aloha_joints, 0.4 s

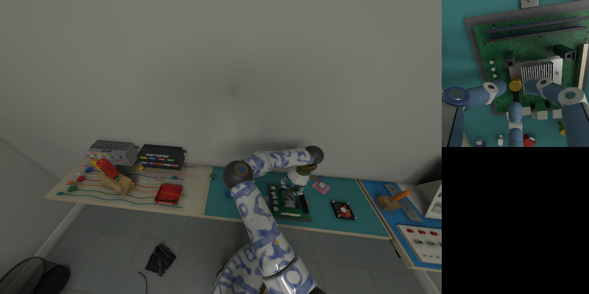R joints -55 77 -86 107 79 83 149, 510 26 75, 0 0 -100, -95 33 0, 26, tips 0 -21 146, 19 11 147, -18 10 147. Torso joints 579. Base. Head 25 45. Camera 14 185 754, 64 30 -71, 42 -91 0
[-0.965, 1.351, -1.509, 1.861, 1.377, 1.455, 2.595, 0.19, 0.000, -0.021, 0.146, 0.019, 0.011, 0.147, -0.018, 0.010, 0.147, 0.579, 0.000, 0.000, 0.000, 0.438, 0.787]

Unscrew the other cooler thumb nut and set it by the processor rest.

[-0.967, 1.372, -1.518, 1.863, 1.397, 1.469, 2.887, 0.19, 0.000, -0.021, 0.146, 0.019, 0.011, 0.147, -0.018, 0.010, 0.147, 0.579, 0.000, 0.000, 0.000, 0.438, 0.787]
